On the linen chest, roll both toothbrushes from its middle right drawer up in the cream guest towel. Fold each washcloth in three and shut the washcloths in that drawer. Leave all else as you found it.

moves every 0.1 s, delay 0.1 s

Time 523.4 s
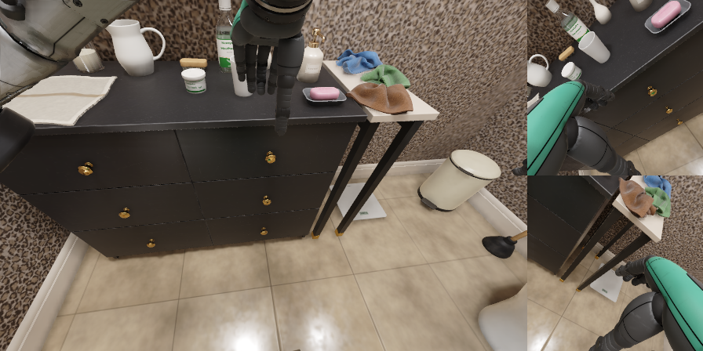C548 R618555295501600499487501599096t515488623i521606624m504606625r487607622l472604602e618572224 L508537322500600498512498401096t515512623i521394624m504394625r487393622l472396602e435524285 E492530

R500521500e499527509 L500521500e496517509
R500521500e500526507 L500521500e496517509
R500521500e501524505 L500520500e496517509
R500521500e501524503 L500521499e496517509
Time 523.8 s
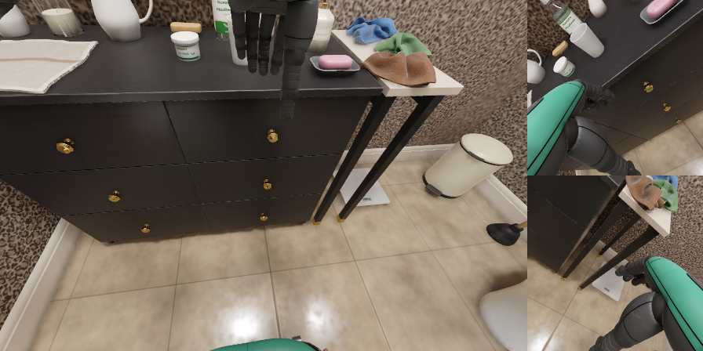C552 R619551288501600499488501599096t515488623i521606624m504606625r487607622l472604602e618570221 L509533315500600498512498401096t515512623i521394624m504394625r487393622l472396602e435518283 E492530

R500519500e502522503 L500519499e497515508
R500518499e502521502 L500518499e497515508
R500518499e502521501 L500517499e497514508
R500518499501500500500e502521501 L500517498501500500500e497514507
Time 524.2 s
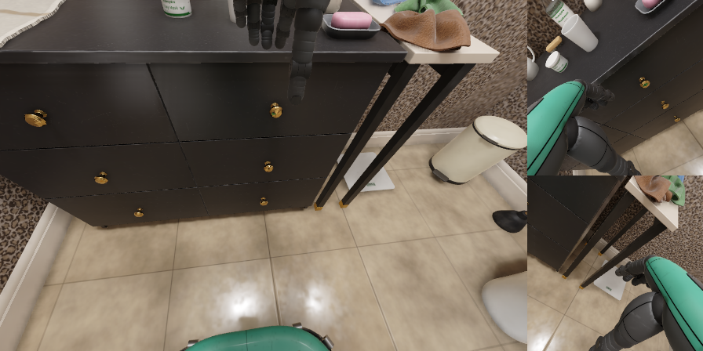C556 R620545281501600499488501599096t515488623i521606624m504606625r487607622l472604602e619566215 L510527309500600498512498401096t515512623i521394624m504394625r487393622l472396602e435511280 E492530

R500515499e503520503 L500514498e499514507
R500510499e504515505 L500509498e501511506
R501503498501500501500 L501501497e500502502
R501499498 L501498497501500500500e500499500
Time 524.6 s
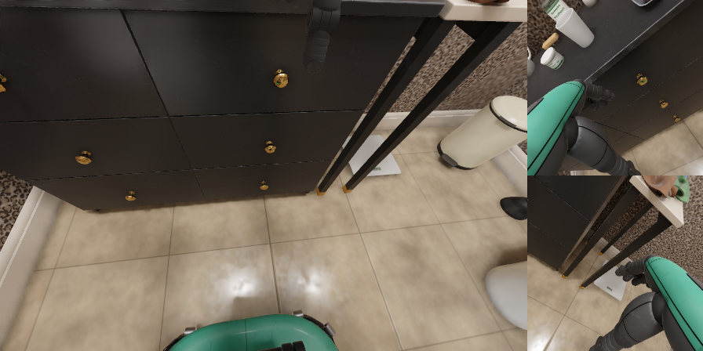C560 R621537274501600500489500599096t515488623i521606624m504606625r487607622l472604602e621560209 L511519302500600499511499401096t515512623i521394624m504394625r487393622l472396602e435503277 E492530

hold
L500501500
hold
R499502501
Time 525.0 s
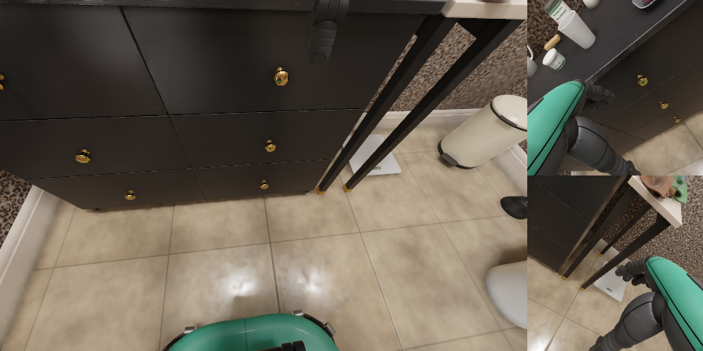C560 R621537274500600501489499599096t515488623i521606624m504606625r487607622l472604602e621561210 L511518301500600500511500401096t515512623i521394624m504394625r487393622l472396602e435502277 E492530

R498507502e498501492
R496514505501501500500t500501500i500499500m500499500r500499500l500499501e495503483
R493524510502502500500t500504501i500498501e491505473
R490533514504503500500t500501500i500498501e485510471
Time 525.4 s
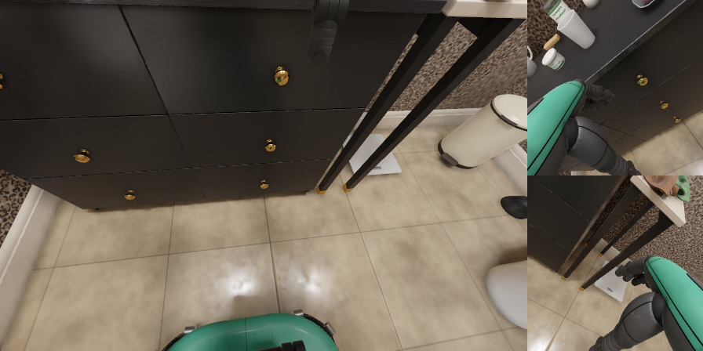C560 R620541276500600502490498599096t515489623i521605624m504606625r487606622l472604603e620561207 L511518301500600500511500401096t515512623i521394624m504394625r487393622l472396602e435502277 E492530

R487541517505504500500t500501501m500498500r500498500l500499501e480517474
R485546519505505500500t500501501i500497501m500496500r500497500l500498501
R483549520505505500500r500497500
R482547520506505500500t500503501i500501500m500499500r500499500l500499501
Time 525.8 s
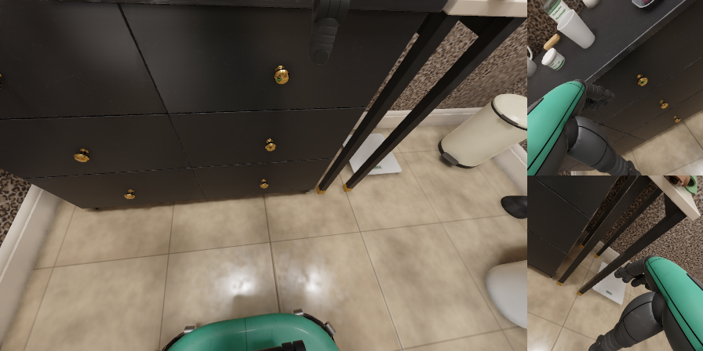C560 R615557283501600507496493600096t515491624i521602626m504603625r488603622l472601604e613566196 L511518301500600499511499401096t515512623i521394624m504394625r487393622l472396602e435502277 E492530

R481545519506505500500t500503501m500499500r500498500
R480543519506505500500t500508501i500499500m500498500r500497500l499500500
R480540518505505500500t500502500i500497500m500497500l500499500
R480537518505505500500t500502500i500497500m500498500r500497500l500498501
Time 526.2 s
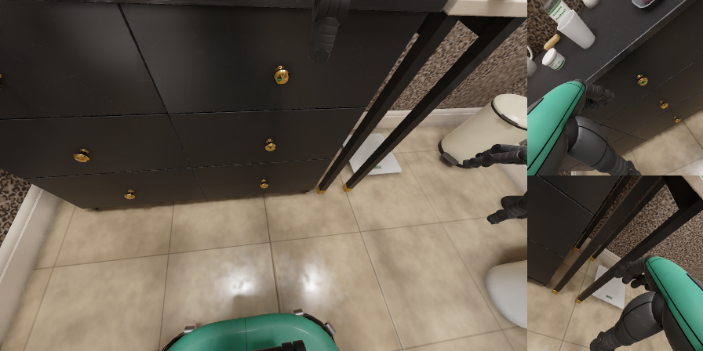C560 R607576292502599514503486599089t515497625i521601626m504601625r488600622l472600605e603573189 L511517301500600500511500401096t515512623i521394624m504394625r487393622l472396602e435502277 E492530

R480534518506505500500t500497499i500500499r500499500l500503499
R480531516506505500500t500501500i500499500m500499500r500498500l500499501
R486520510504504500500t500510501i500495501m500496500r500499500e496498494
R493508504t499500500i500498500m500499500e516480491
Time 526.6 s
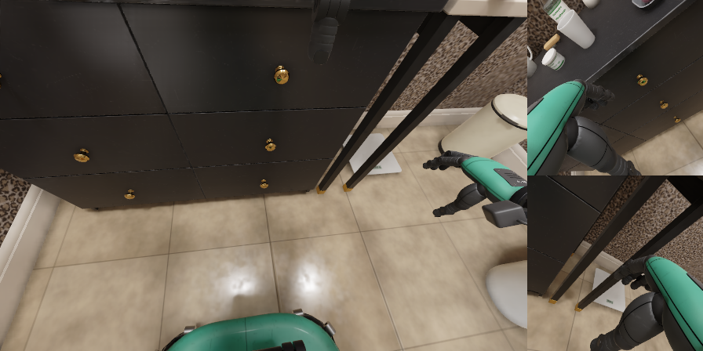C560 R600589299503598521510479597087t515497625i521599625m504599625r488598622l472599605e596577187 L511518301500600500511500401096t515512623i521394624m504394625r487393622l472396602e435502277 E492530

R499502500t500504500i500496500m500498500e528468490
Rt500495499i500501500m500501500e529465492
Re527464494
Ri500502500e524464497
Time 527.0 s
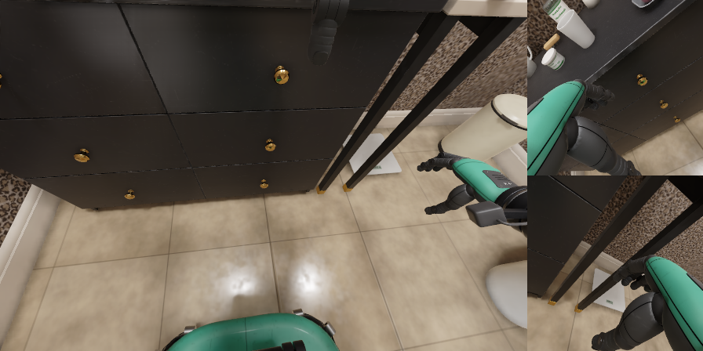C560 R599590300503597522511478597082t515499625i521596626m504597625r488598622l472598606e605567184 L511518301500600499511499401096t515512623i521394624m504394625r487393622l472396602e435502277 E492530

R500500499m500499500e522464499
R495506502501502500500t500502500r500499500l500499500e515479503
R486514508503504501500t500507501i500498500m500498500e505501509
R480517512505506503500t500501500i500499500m500499500r500499500e494521510
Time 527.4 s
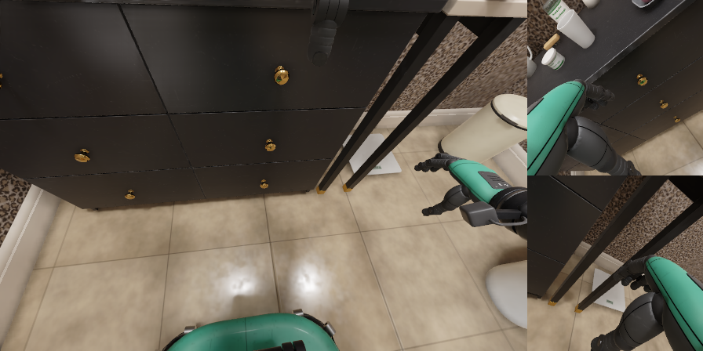C560 R597591301504597523512477596084t515498625i521597626m504597625r488597622l472597606e614554183 L511518301500600499511499401096t515512623i521394624m504394625r487393622l472396602e435502277 E492530

R479516512506509507500t500505500i500497500m500498500e487529508
R479515511506511509500t500497499i500500499m500499500e482532506
R478513510507511510500i500501500m500501500e477532504
R476512509507511510500m500501500
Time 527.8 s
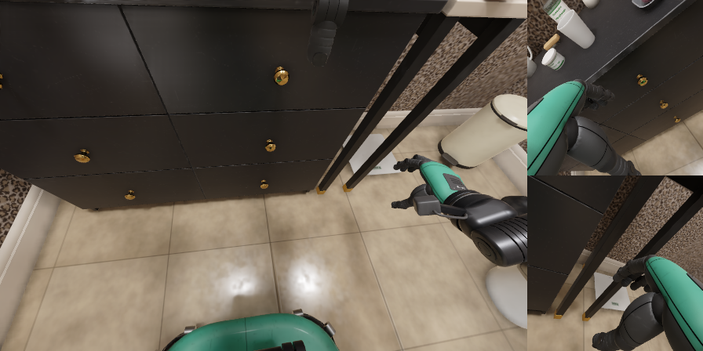C560 R589599306497595531528471591079t515501625i521595625m504595625r488597622l472597606e610564187 L511518301500600499511500401096t515512623i521394624m504394625r487393622l472396602e435502277 E492530

R476511508507511511500t500498500
R476510508507511510500
R475510507506511510500
R474510507506511510500
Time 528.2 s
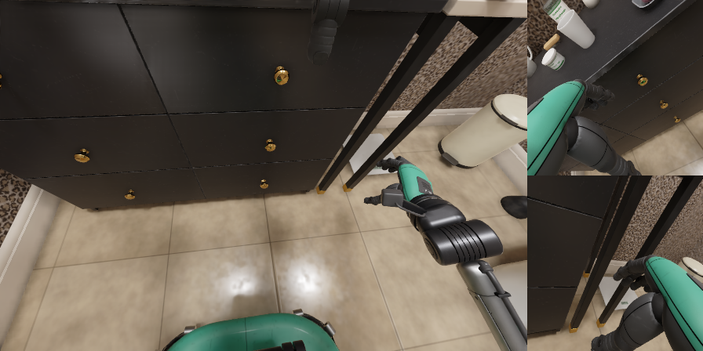C560 R579603310490590542547467582083t515498624i521596626m504596625r488597622l472597606e596578188 L511518301500600499511500401096t515512623i521394624m504394625r487393622l472396602e435502277 E492530

R474509507507511511500e462519501
R473509507507511511500e471513502
R473509507506511510500e479510505
R472508508506511510500e481510507
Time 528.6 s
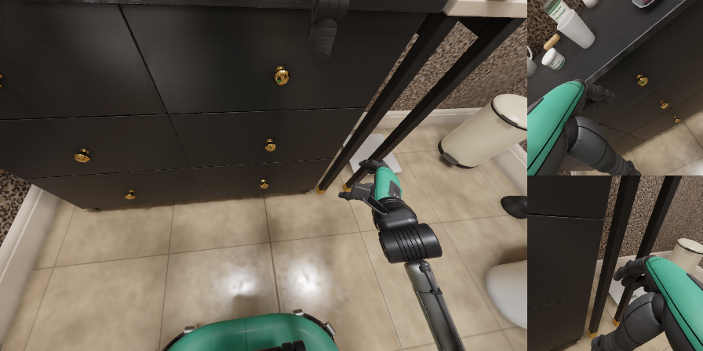C560 R568607314484584552564469570083t515498624i521596626m504596625r488597622l472597606e581586188 L511518301500600499511499401096t515512623i521394624m504394625r487393622l472396602e435502277 E492530

R471509508507510510500e484509509
R471509508507510510500e485509511
R470509509506511511500e486509514
R470510510506511511500e488510518
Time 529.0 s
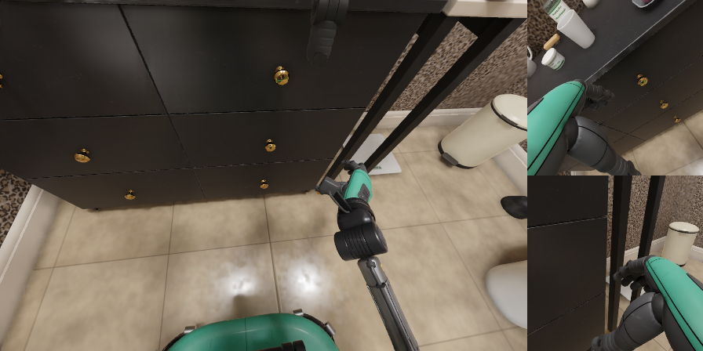C560 R556610318481575563578473556083t515498624i521596626m504596625r488597622l472597606e573590192 L511518301500600499511499401096t515512623i521394624m504394625r487393622l472396602e435502277 E492530

R469510511506511510500t500501500i500501500m500499500l501498501e489510522
R468511512506510510500r500497500e491510525
R467511514507509511500t500507501i500497500m500498500r500494500l500496502e492509529
R466512517506508512500t500503500i500498500m500497500r500498500e494509534
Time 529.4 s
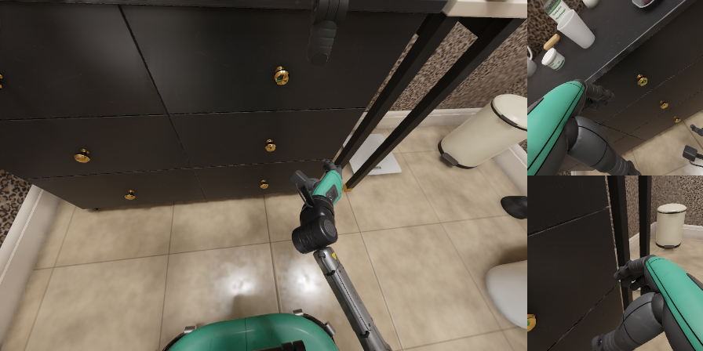C560 R542614324481566573589481541082t515499624i521597626m504595625r488595622l473595607e568594201 L511518301500600499511500401096t515512623i521394624m504394625r487393622l472396602e435502277 E492530

R464512520506508512500t500504500i500496500m500495500r500496500l500497501e495508541
R465511521506507512500t500502500i500496500m500495500r500495500l500496501e495505543
R468511520505505510500t500503500m500495500e494502541
R475509516503504508500t500503500i500496500m500495500r500496500l500497501e491501531
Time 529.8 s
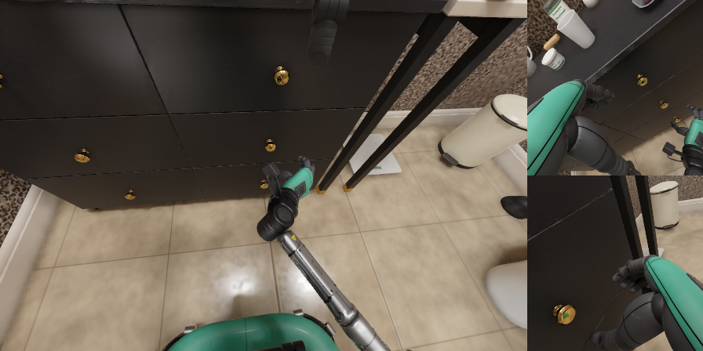C560 R527619332479555581595493529072t515504625i521592626m504590625r488589622l472590608e565598217 L511518301500600499511500401096t515512623i521394624m504394625r487393622l472396602e435502277 E492530

R481506512502503506500t500503500i500497500e488501519
R488503507502502504500t500503500i500496500
Ri500496500
R499500500t500504500i500499500m500498500
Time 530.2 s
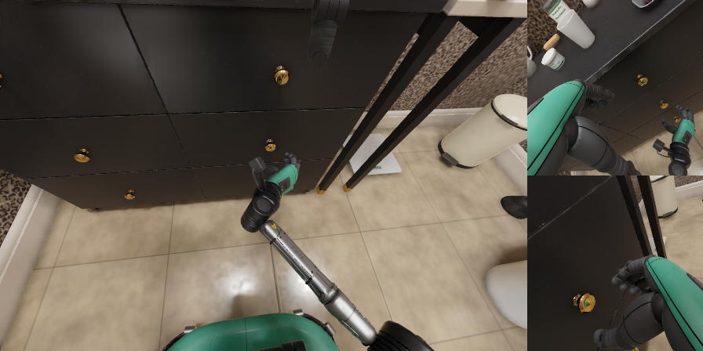C560 R520621337479550584597499525065t515507625i521587626m504586625r488587622l472588609e561598226 L511518301500600499511499401096t515512623i521394624m504394625r487393622l472396602e435502277 E492530

Rt500501500i500499500m500499500
Rt500503500i500498500m500499500r500499500
R500500502t500499500i500499500
R500500505t500503500m500499500r500498500l500498500
R499500510501501501500t500507500i500497500m500497500
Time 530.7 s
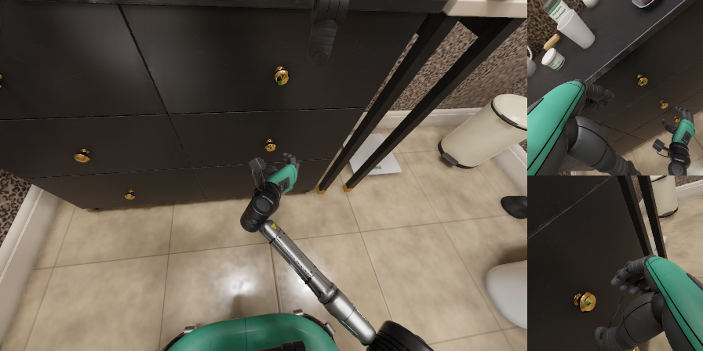C560 R520621337479550584597499525060t515510625i521585626m504585625r488586622l472588609e561598226 L511518301500600499511499401096t515512623i521394624m504394625r487393622l472396602e435502277 E492530

R498501515503502501500t500501500i500499500m500499500r500497500l500497500
R497501518503503501500t500505500i500496500m500497500l500499500
R498501518503502501500t500500499i500500499m500499500r500497500l500498500
R498501518503502501500t500505500i500498500m500498500
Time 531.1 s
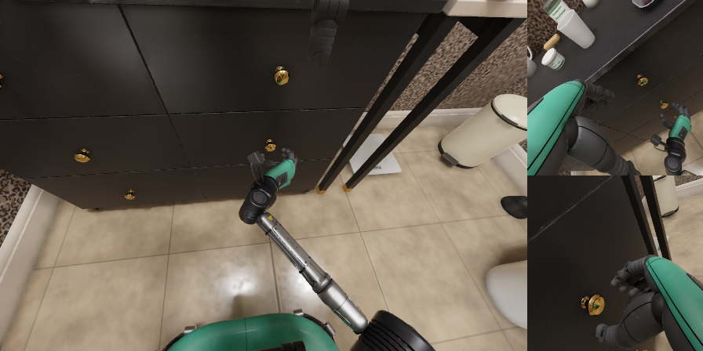C560 R519621343480548586597500523055t515513625i521583626m504583625r488583622l472585609e558597231 L511518301500600499511499401096t515512623i521394624m504394625r487393622l472396602e435502277 E492530

R498501518503502501500t500498500r500499500l501500500
R498501516503502501500i500498500r500499500l500499500
R498501512502502501500
R499500507t500499500
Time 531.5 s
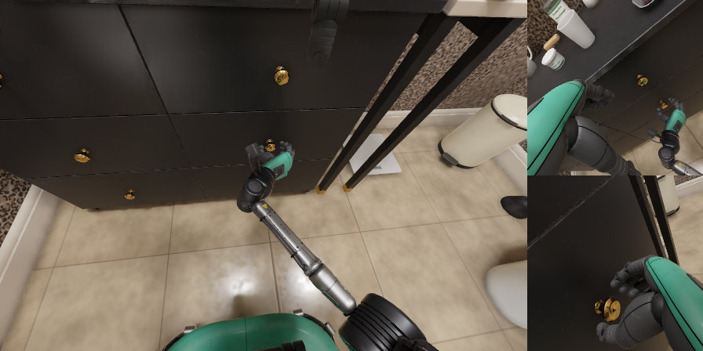C560 R518622351482543588598500520052t515514625i521581626m504581625r488581622l473584609e554596237 L511518301500600499511499401096t515512623i521394624m504394625r487393622l472396602e435502277 E492530

hold
hold
hold
Rt500505500i501496501m500495500r500495500l500496500
hold
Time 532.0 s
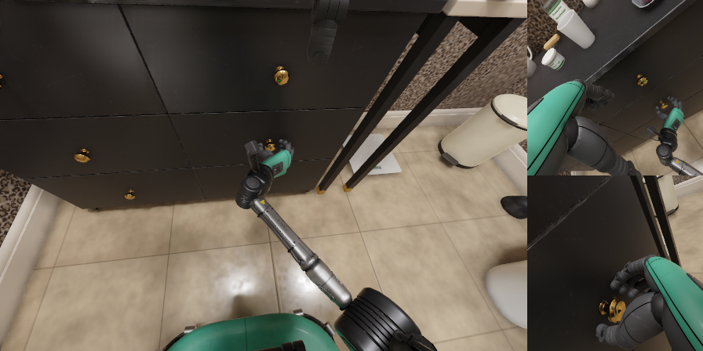C560 R518622352483543589598501519052t515513625i520579625m504581625r488581622l472582609e553596238 L511518301500600499511499401096t515512623i521394624m504394625r487393622l472396602e435502277 E492530

Ri501495500m500495500r500495500l500496500
Rt500504500i500494500m500495500r500495500l500496500
Rt500504500i500494500m500495500r500495500l500496500
Rt500504500i500494500m500495500r500495500l500496500
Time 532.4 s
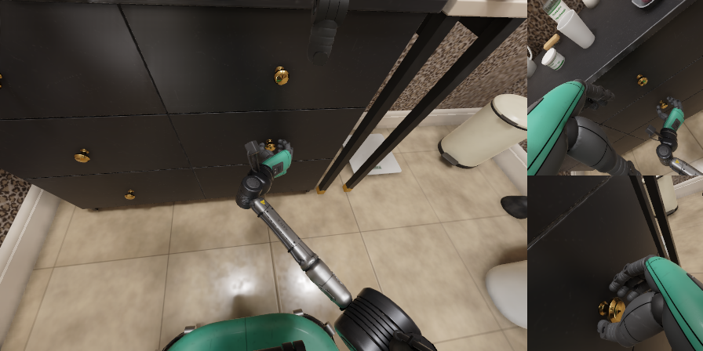C560 R518622352483543589598501518041t515519625i521575626m504574625r488574622l472577609e553596238 L511518301500600499511499401096t515512623i521394624m504394625r487393622l472396602e435502277 E492530

Rt500499500i501493500m500495500r500495500l500495500
Rt500499500i501493500m500495500r500495500l500495500
Ri500493500m500495500r500495500l500495500
Ri500493500m500495500r500495500l500495500
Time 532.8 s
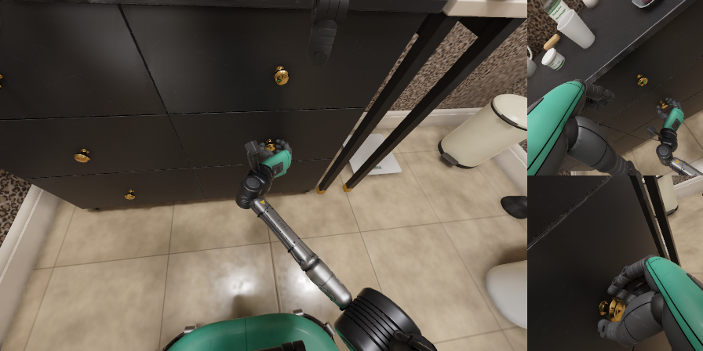C560 R518622352483543589598501518034t515519625i521569626m504567625r488567622l472571609e553596238 L511518301500600499511499401096t515512623i521394624m504394625r487393622l472396602e435502277 E492530

Ri500493500m500495500r500495500l500495500
Ri500493500m500499500r500495500l500494500
Ri500492499r500495500l501494500
Ri500492499r500495500l501494500e508498508
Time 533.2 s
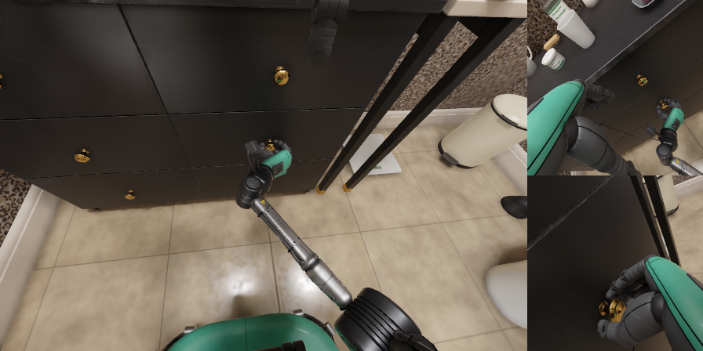C560 R518622352483543589598501518029t515519625i521560626m504565626r488561622l472564609e553596238 L511518301500600499511499401096t515512623i521394624m504394625r487393622l472396602e435502277 E492530

R500500500t500504499i500497499m500499499r500495500l500494500e517496516
Rt501516497i500493497m500495498e522494521
R501501500t502527493i499487495m500492498e522493523
Rt502528492i499486494m500491497e520491523
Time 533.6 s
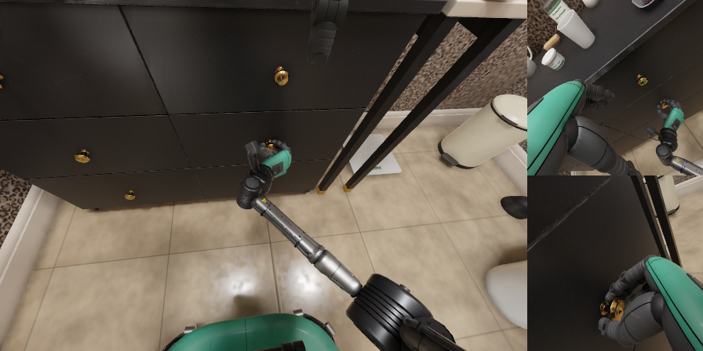C560 R518622353482542589598501519023t516523624i521557625m504564625r488556622l472557609e558595244 L511518301500600499511499401096t515512623i521394624m504394625r487393622l472396602e435502277 E492530

R503501497t501523494i499489496m500492497e517492517
R504501493t501525493i500487495e511496507
R504501488499501499500t502528491i499486494m500491496e508501496
R504501481t502530490i499486494e509504490
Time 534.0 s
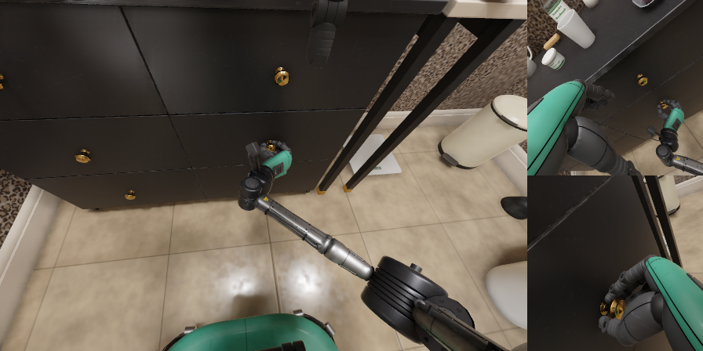C560 R518622352482542589598501520021t516523624i522555625m504564625r488555622l472557609e565592250 L511518302500600499511499401096t515512623i521394624m504394625r487393622l472396602e435503277 E492530

R505501475
R506501470
R507501469
R507501470
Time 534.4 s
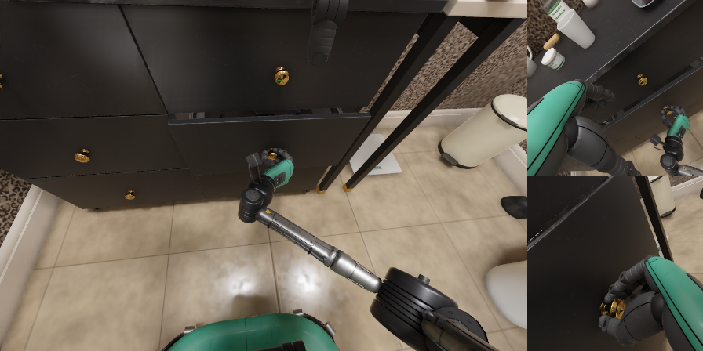C560 R519622343482543589598500519020t516524624i521554624m503563625r488555622l472557609e568593246 L511518301500600499511499401096t515512623i521394624m504394625r487393622l472396602e435502277 E492530

R507501471
R507501471
R507501470500500500500e514501484
R507500470499500500500e515500485
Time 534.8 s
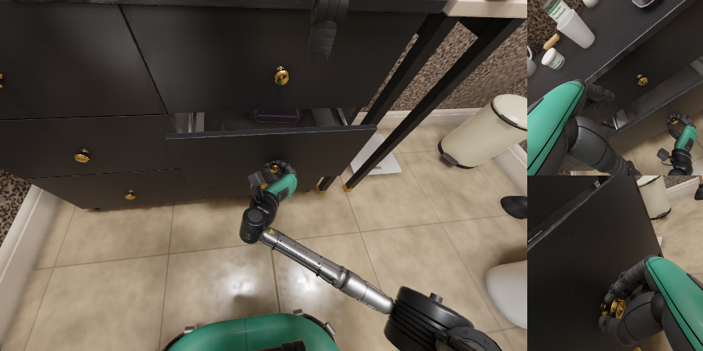C560 R520622332482543589598500519019t516524624i521554624m503563625r488555622l472557609e573594239 L511518301500600499511499401096t515512623i521394624m504394625r487393622l472396602e435502277 E492530

R506500470498500500500t500529490i499488495m501490496e514500485
R506500471498499499500
R507500471498499499500
R507500471498499499500
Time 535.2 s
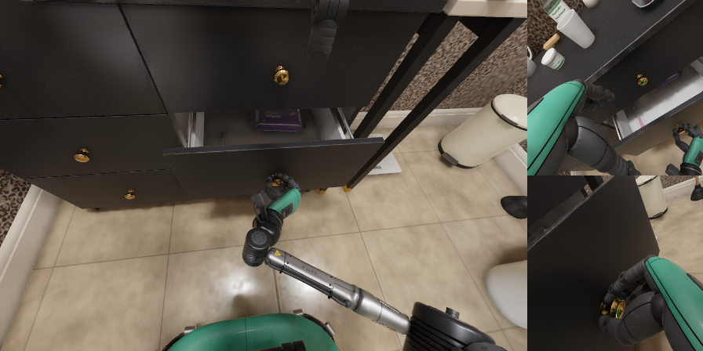C560 R521622321481544588598501521019t516524624i522553624m504563625r488555622l472557609e578594233 L511518301500600499511499401096t515512623i521394624m504394625r487393622l472396602e435502277 E492530

R507500470
R506500470498499499500
R506499470498499499500e513496486
R506499471498499499500e514495487
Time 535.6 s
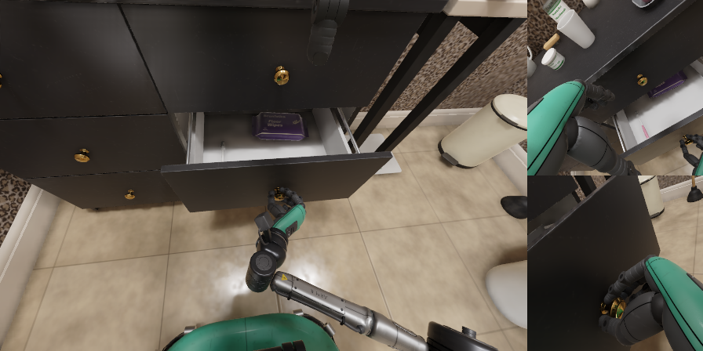C560 R523622310480547586597501523019t516524624i522553624m504563625r488556622l472557609e582594227 L511518301500600499511499401096t515512623i521394624m504394625r487393622l472396602e435502277 E492530

R507499471498499499500i498491496m501490495e513495487
R507499471498499499500
R507499471498499499500
R506500474
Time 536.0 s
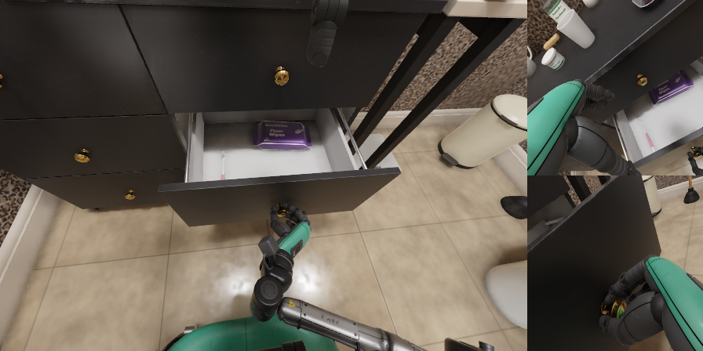C560 R524622299478549585597501524018t516524624i521552624m505563625r488556622l472557609e587592222 L511518301500600499511499401096t515512623i521394624m504394625r487393622l472396602e435502277 E492530

R505500478499499500500
R505500484
R504500489499500499500
R504499494
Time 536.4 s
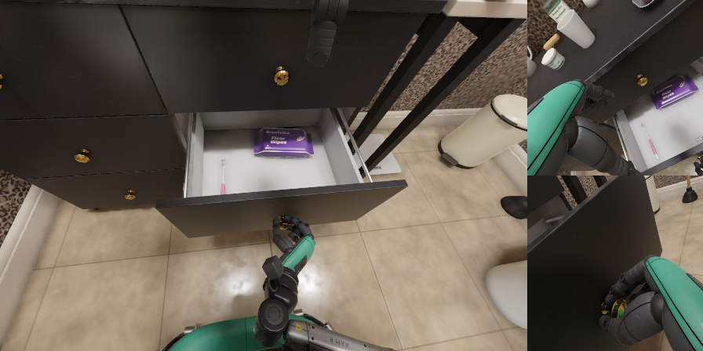C560 R525622292477549584597501526018t516524624i520552623m505562625r488556622l472557609e590591217 L511518301500600499511499401096t515512623i521394624m504394625r487393622l472396602e435502277 E492530

Rt500530489i500493497r500499499
R503500497
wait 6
L498502499500498500500t500499500i500501500m500501500r500501500
L496505500500495500500t500498501i500502501m500503500r500503500l500502501e497496498
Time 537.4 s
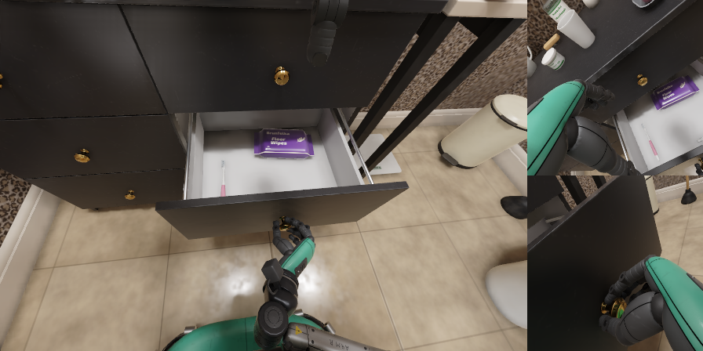C560 R525622291478550584597500526018t516525624i521552623m505562625r488555621l472557609e590591217 L511518301500600499511499401096t515512623i521394624m504394625r487393622l472396602e435502277 E492530

Ri499494498r500498500 L493509500500492500500t500494502i500504501m500504500e494495497
L491513500500489500500t500497501m500502500r500502500e493493496
L489517501500486500500m500502500r500503500l500502501e493493496
L488520502500483500500t500498500i500503500m500503500l500499500e494493496
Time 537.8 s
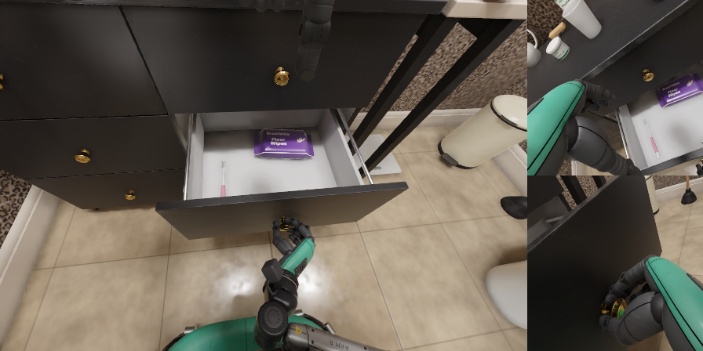C560 R525622291477550584597500526018t516525624i520553623m505562625r488555622l472557609e590591217 L508522302500600499522499402095t515508624i521398625m504397625r488396622l472398603e433501276 E492530

L488522503500483500500i500502500m500501500r500504500l500503502e495495497
L488523503500483500500t500491502i500505501m500502500r500505500l500504502e496494497
L488527503500483500500t500497500i500503500m500505500l500501501e497494496
L489527503500483501500t500494501i500503500m500502500r500505500l500503501e499489495
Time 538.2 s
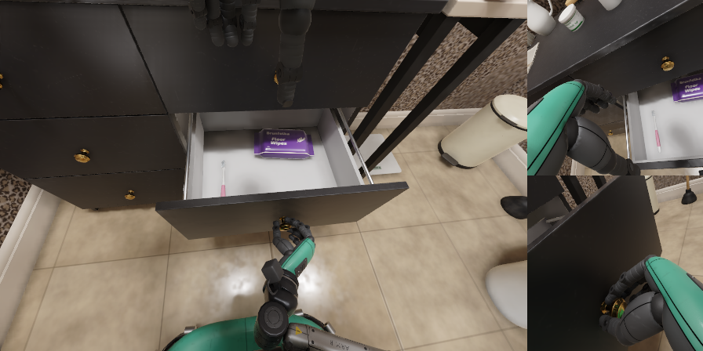C560 R525622291477550584597500526018t516525624i520553623m505562625r488555622l472557609e590591217 L503531303501600499545499411089t515504625i521402626m504399625r488401622l472400605e431499275 E492530

L489528503500483501500t500503499i500499499m500502500r500502500l500499499e501488495
L490528504500483500500t500499499i500503500m500505500r500505500l500503501e504485494
L490529504500483500500i500504500l500505502e504487495
Rt499530489i500495498r500498499 L490531504500483500500i500505500m500505500r500505500l501507504e505495499
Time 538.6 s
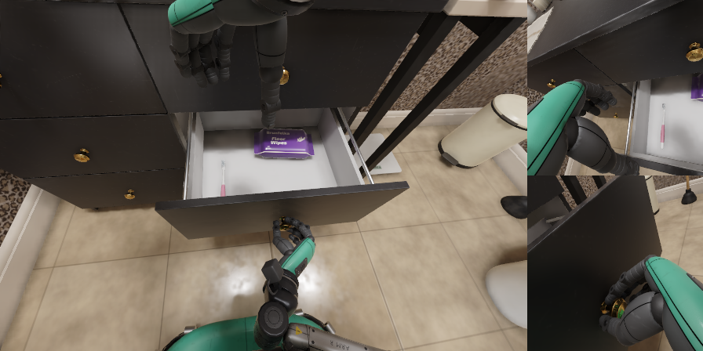C560 R525622291477550584597500526018t516525624i520552623m505562625r488555622l472557609e590591217 L498543304500600500566500425083t515502625i521404625m504403625r488406622l472402605e431494272 E492530

L490533505500483500500t499496500i500504500m500505500e508502503
L491533505500483500500t499495500i500504500m500505500r500504500l501505502e508502503
L491533505500483500500t500495500i500504500m500505500r500503500l500503501e509504504
L491534505500483501500t500496500i500504500m500505500r500505500l500504501
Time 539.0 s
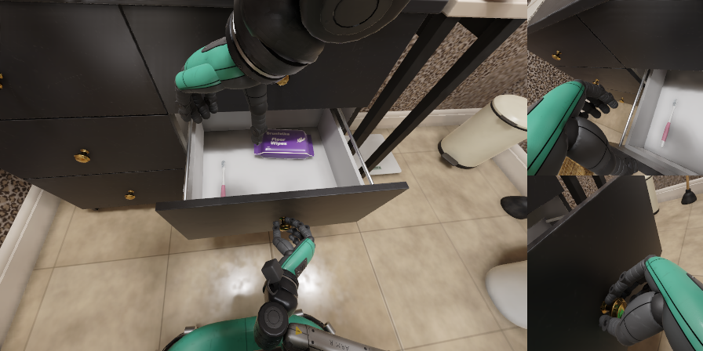C560 R525622291477550584597500526018t516525624i521553623m505562625r487555621l472557609e590591217 L494557306500600500582499443072t515497625i521410626m504410625r488411622l473409609e434493273 E492530

L492535506500485500500t500496500i500504500m500504500
Ri500496499m499490495r501498499 L492537506500486500500t500496500i500505500m500505500r500505500l500504500
L492538506500487500500t500496500i500504500l500503500
L493540507500487500500t500496500i500505500m500505500r500504500l500504500e507521508
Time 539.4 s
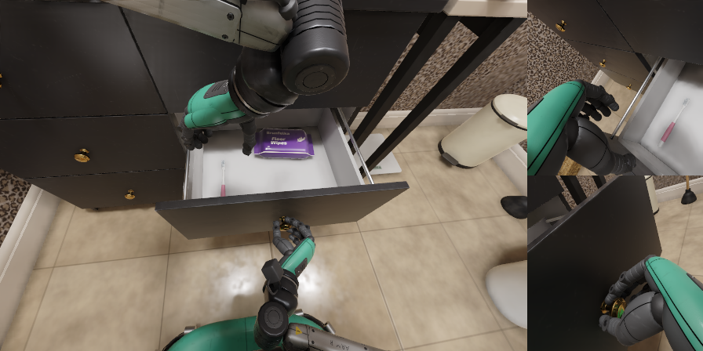C560 R525622291478550584597500526018t516525624i521553623m505562625r487554621l472557609e590591217 L490572309500600500593500463062t515492624i521416625m504416625r488416622l473414610e437499276 E492530

L493543508500488500500t500496500r500503500l500503500e509523508
L493545508501488500500t500496500i500505500m500505500r500505500l500504500e508524507
L493547508501488500500t500496500l500503500
L494547508500488500500t500496500i500505500m500505500r500505500l500504500
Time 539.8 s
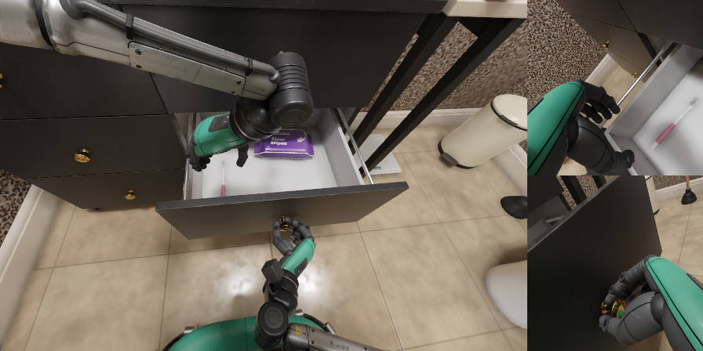C560 R525622291478550584597500526018t516525624i521552623m504563625r488554621l472557609e590591217 L487590312500600500598500481052t515488624i521421625m504421625r488421622l473419609e440509280 E492530

L494549509500488500500t500496500
L494550509500488500500t500496500i500504500m500504500r500504500l500504500e513533503
L494547508500489500500t500495500e513531501
L496541508501490500500t500495500i500502500m500502500r500502500l500503500
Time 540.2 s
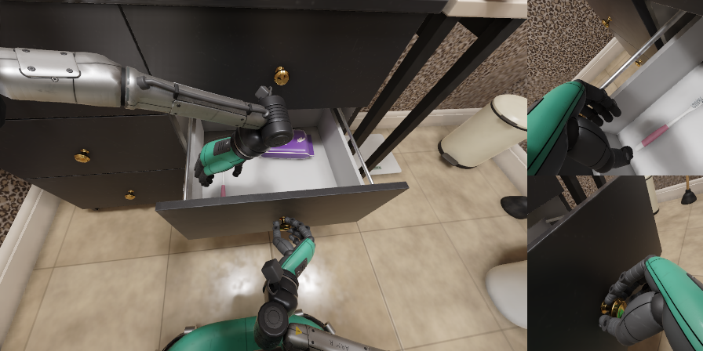C560 R525622291478550584597500526018t516525624i521552623m504563625r488555621l472557609e590591217 L484611316500600499600500499042t515483624i521426625m504426625r488426622l473423609e444523282 E492530

L497531506501492500500i500503500
L498521504501495500500t501492498i500506499m500503499e502524498
L499510502t500499500i501500500m499500500
Rt498530489i500497500r500497498 L499504500500499500500i500498500
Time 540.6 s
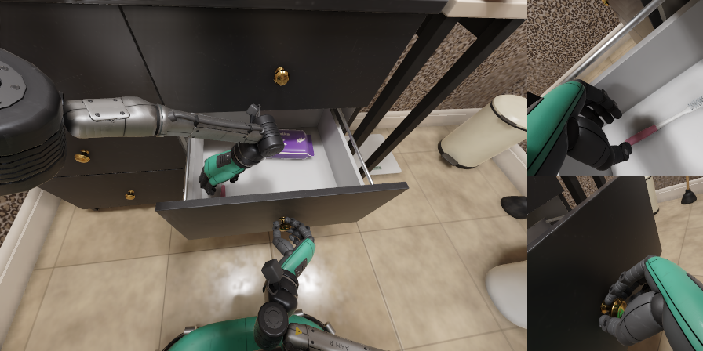C560 R525622291478550584597500526018t516525624i521552623m504563625r488555621l472557609e590591217 L483625319500600500599500510033t515477624i521430625m504429625r488428622l473426609e448535281 E492530

Lm500499501
hold
hold
hold
L501499500
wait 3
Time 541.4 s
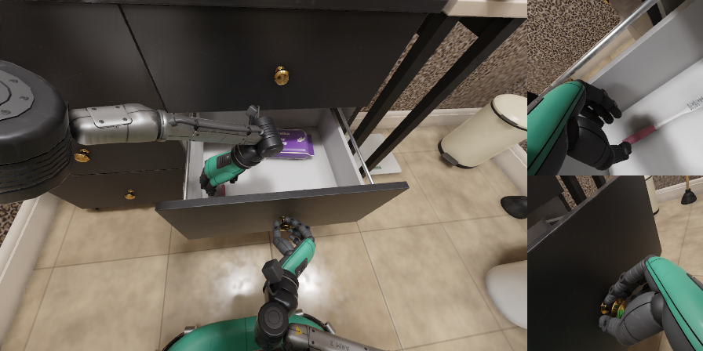C560 R525622291478550584597500526018t516524624i521552624m504563625r488554621l472557609e590591217 L483625319500600500599500511035t515478624i521428625m504428626r488428622l473426609e448536281 E492530

L500503500
L499507500
Rt497530488m501489494 L497513500
L496516500
L496518500e499518496
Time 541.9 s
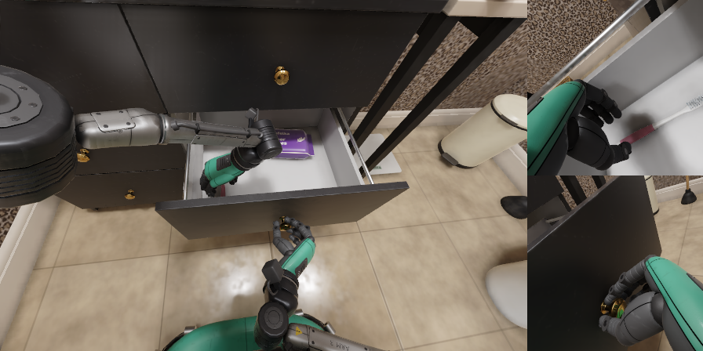C560 R525622291478550584597500526018t516524624i521552624m504563625r488554621l472557609e590591217 L482628319500600500599500511035t515478624i521428625m504428626r488428622l473426609e448538281 E492530

L497519500e499520495
L498519500e501520494
L499519500e503519494
L500519500e503520493
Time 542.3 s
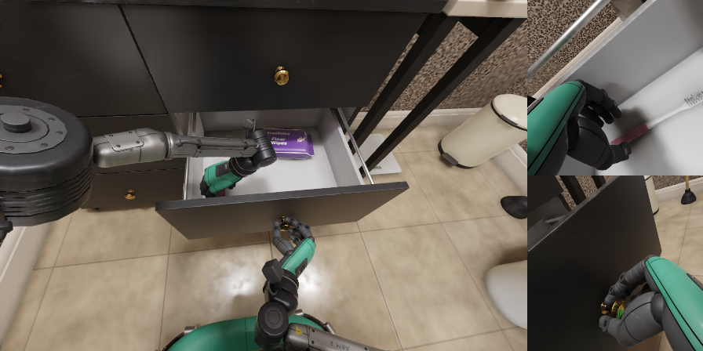C560 R525622291478550584597500526018t516524624i521552624m505562625r488554621l472557609e590591217 L481637319500600499599500511035t515478624i521428625m504428626r488428622l473426609e449546279 E492530

L500519500e504520493
L500515500e503516493
L500510499e502511495
Le501506497
